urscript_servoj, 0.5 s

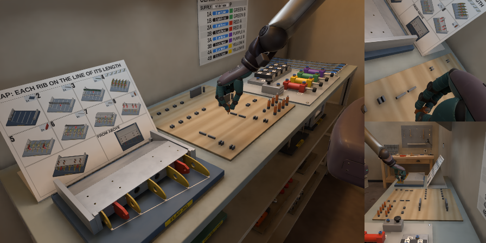R joints 56 36 47 123 22 5 -73, 474 -22 125, 1 -1 -100, 87 50 1, 2, tips 15 37 124, 24 53 124, 6 56 125, -10 42 56, -22 42 51. Torso joints 767. Base. Camera 76 590 444, 63 -62 -46, -72 -69 -7
servoj([0.9798, 0.6361, 0.8288, 2.1517, 0.3882, 0.0810, -1.2706])
rq_move(249)
set_thumb([0.015, 0.037, 0.124])
set_index([0.024, 0.053, 0.124])
set_middle([0.006, 0.056, 0.125])
set_ring([-0.010, 0.042, 0.056])
set_little([-0.022, 0.042, 0.051])
set_torso([0.767])
set_base([0.000, 0.000, 0.0000])

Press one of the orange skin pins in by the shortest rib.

servoj([0.6153, 0.6419, 0.7987, 2.1057, 0.3623, 0.0919, -1.2264])
rq_move(255)
set_thumb([0.014, 0.045, 0.122])
set_index([0.023, 0.051, 0.124])
set_middle([0.006, 0.049, 0.122])
set_ring([-0.011, 0.043, 0.056])
set_base([0.000, 0.000, 0.0004])
